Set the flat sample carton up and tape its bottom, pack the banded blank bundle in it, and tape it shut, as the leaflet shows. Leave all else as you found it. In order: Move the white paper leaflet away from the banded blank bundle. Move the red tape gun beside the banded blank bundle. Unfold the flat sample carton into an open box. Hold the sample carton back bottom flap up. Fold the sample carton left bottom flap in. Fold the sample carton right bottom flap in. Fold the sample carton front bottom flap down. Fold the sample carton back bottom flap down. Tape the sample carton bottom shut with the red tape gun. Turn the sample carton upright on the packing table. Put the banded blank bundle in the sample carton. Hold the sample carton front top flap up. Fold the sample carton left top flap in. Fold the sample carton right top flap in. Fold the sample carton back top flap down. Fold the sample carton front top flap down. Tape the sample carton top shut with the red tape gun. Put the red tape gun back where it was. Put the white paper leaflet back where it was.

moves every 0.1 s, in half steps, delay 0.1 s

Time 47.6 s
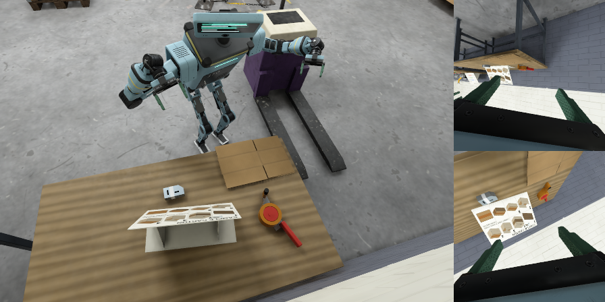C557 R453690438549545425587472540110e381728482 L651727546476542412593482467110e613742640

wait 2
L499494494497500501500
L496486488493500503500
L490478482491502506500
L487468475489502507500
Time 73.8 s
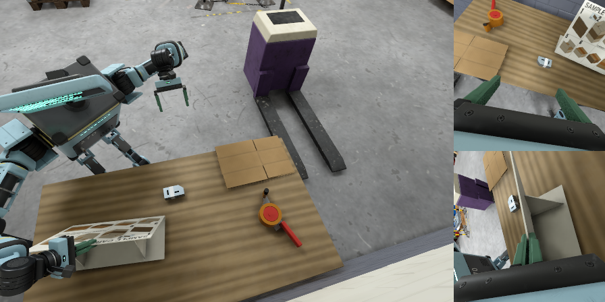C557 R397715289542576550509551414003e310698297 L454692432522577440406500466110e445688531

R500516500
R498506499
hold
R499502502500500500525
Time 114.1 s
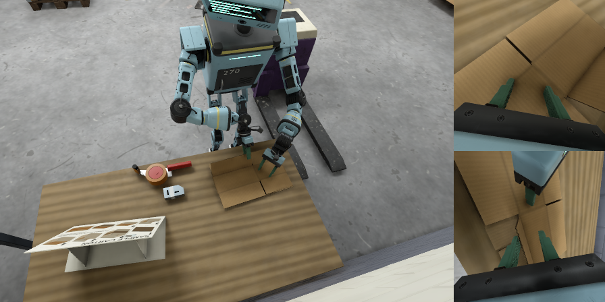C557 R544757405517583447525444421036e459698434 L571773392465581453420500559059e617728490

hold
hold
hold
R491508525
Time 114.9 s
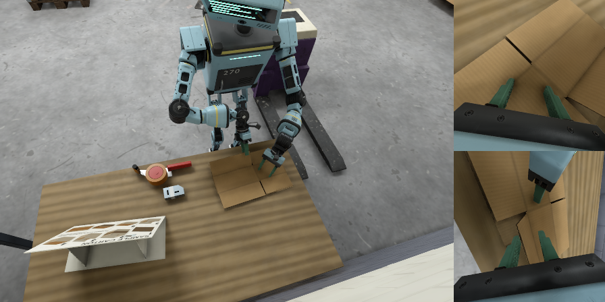C557 R540757416518582446524443422036e455700435 L571773392465581453420500560060e617728490

R439454492503502499500e436464504 L498456511502500497494
R450466482510512495500 L494436525498496499500
R470486488516522489500 L491442549499490502489
R481502493522528488500 L486460574499486502500
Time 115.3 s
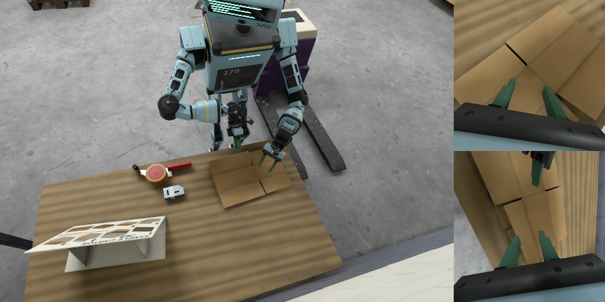C557 R530750414517585450515447416036e444695436 L569763398467581452418500557043e622728493

R483502489522528488500 L483464586497482501489
R483504489520528487500 L479466593497480501500
R480506490521528485500 L477466597498480503489
R480508490523528486500 L475472593498482503500
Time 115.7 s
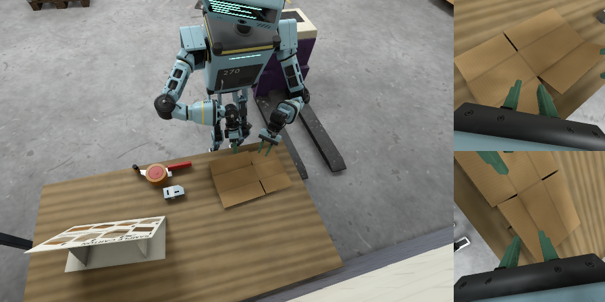C557 R526751412516590460491461408036e440696438 L565755418473580446411501545020e627734504

R483506489522528488500 L472478582498480503496
R484506488522528488500 L472492556497474501500
R483506489521528485500 L469506527497468501496
R481506488521528485500 L463518510497464501500
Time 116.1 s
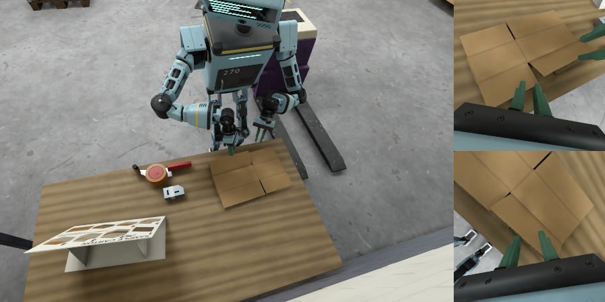C557 R522752409519594472469478408036e437698440 L559752430483578439404500527012e622740509

R481506488520528487500 L462522504496462500497e437526496
R483506489522528488500e484498507 L463522503496462500500
R483504489523528486503 L463522503496464500500
R484502488521528485500 L460520503496464500500
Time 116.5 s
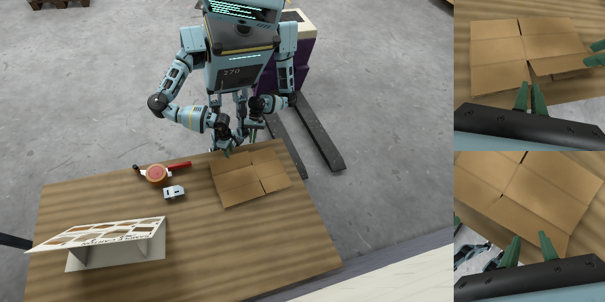C557 R518753407524596482448497415039e433698442 L551757431501576435400501500008e608745508

R483506489520528487500 L460522503496462500492
R483506489522528488500 L467522500496464500500
R486504489523528486500 L474526496496466500500
R486504489521528485500 L484530488497478501500
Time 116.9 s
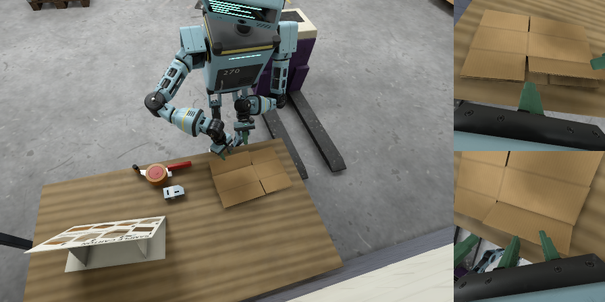C557 R515754404531595492432516429039e430699444 L544762431519573435404501473000e592748508

R484504488520528487500 L492536479
R485502486520526487500 L502540471500498500500e501498491
R487504487523528486500 L508540469
R484504488523528486500 L506524480
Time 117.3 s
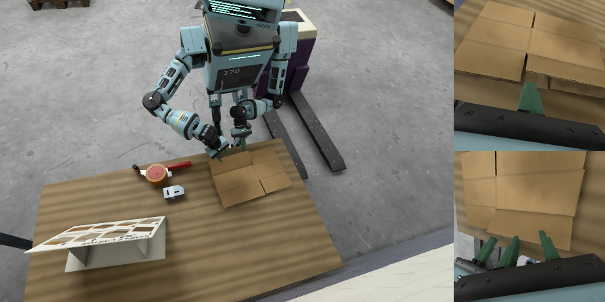C557 R511755402540592500421534448039e427701446 L544770425522573436405500468000e590747507

R484502488520528487500 L503508492
R484502488520528487500
R487504487522528488500
R488506485522528488500e491502506
